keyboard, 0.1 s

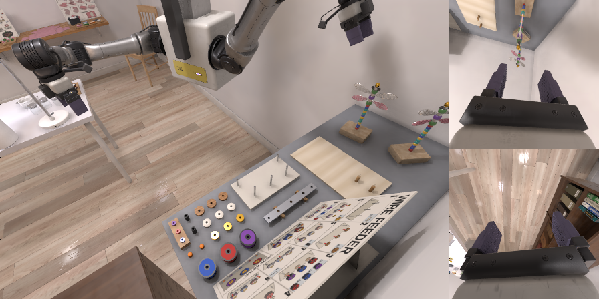R -557 363 601, 0 100 0, 79 0 -61, 94. L 428 288 748, 38 82 -42, 75 0 66, 60. Base. Camera 1450, -7 72 69, 100 10 0

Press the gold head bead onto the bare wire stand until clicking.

esc
